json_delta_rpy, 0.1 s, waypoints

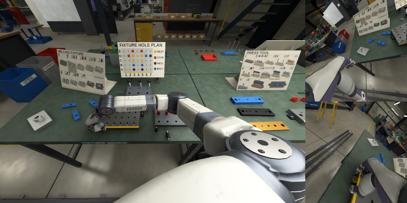R 512 99 885, 0 0 -100, 47 88 0, 22, tips 15 21 125, 15 73 126, 6 44 74, -10 40 66, -22 39 59. L 412 464 1136, 0 0 -100, -100 0 0, 96, tips 15 12 123, 21 -106 124, 4 -106 125, -13 -107 122, -28 -104 102. Base. Head -28 47. Camera 121 -37 1416, 61 -32 -73, -47 -88 0

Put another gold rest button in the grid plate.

{"right": {"position": {"x": -0.1, "y": -0.2, "z": 0.0}, "rotation": {"roll": 0.1, "pitch": -0.1, "yaw": -0.4}, "grip": 0.06, "thumb": {"thumb_x": 0.0, "thumb_y": 13.0, "thumb_z": 0.0}, "index": {"index_x": 0.0, "index_y": -12.0, "index_z": 0.0}, "middle": {"middle_x": 0.0, "middle_y": 0.2, "middle_z": 0.2}, "little": {"little_x": 0.2, "little_y": -0.1, "little_z": -0.1}}, "base": {"forward": 0.1, "left": 0.1, "turn_left": 0.0}, "head": {"pan": 0.5, "tilt": 0.0}}
